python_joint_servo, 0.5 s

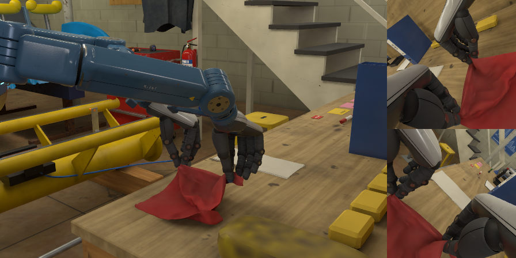R joints 93 50 -108 66 130 -48 -58, 886 -407 938, 6 0 -100, 55 83 4, 0, tips 20 56 178, 30 73 179, 6 72 179, -18 70 172, -39 73 155. L joints 82 -6 -93 76 42 -80 85, 766 -285 933, 6 0 -100, -100 5 -6, 0, tips 19 -54 178, 30 -72 178, 6 -71 179, -18 -70 173, -39 -73 155. Torso joints 379. Camera 681 -1381 1345, 10 96 -28, 99 -11 -1
right.servo_j([1.626, 0.874, -1.893, 1.151, 2.269, -0.837, -1.019])
right.gripper.move(0.000)
right.move_thumb(0.020, 0.056, 0.178)
right.move_index(0.030, 0.073, 0.179)
right.move_middle(0.006, 0.072, 0.179)
right.move_ring(-0.018, 0.070, 0.172)
right.move_little(-0.039, 0.073, 0.155)
left.servo_j([1.424, -0.107, -1.618, 1.319, 0.725, -1.398, 1.478])
left.gripper.move(0.000)
left.move_thumb(0.019, -0.054, 0.178)
left.move_index(0.030, -0.072, 0.178)
left.move_middle(0.006, -0.071, 0.179)
left.move_ring(-0.018, -0.070, 0.173)
left.move_little(-0.039, -0.073, 0.155)
torso.move(0.379)

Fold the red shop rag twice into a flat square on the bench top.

right.servo_j([1.580, 0.768, -1.898, 1.062, 2.295, -0.792, -1.030])
right.move_thumb(0.024, 0.084, 0.168)
right.move_index(0.028, 0.057, 0.173)
right.move_middle(0.007, 0.063, 0.175)
left.servo_j([1.395, -0.036, -1.634, 1.317, 0.702, -1.331, 1.448])
left.gripper.move(0.001)
left.move_thumb(0.024, -0.086, 0.166)
left.move_index(0.028, -0.055, 0.172)
left.move_middle(0.006, -0.063, 0.175)
torso.move(0.381)
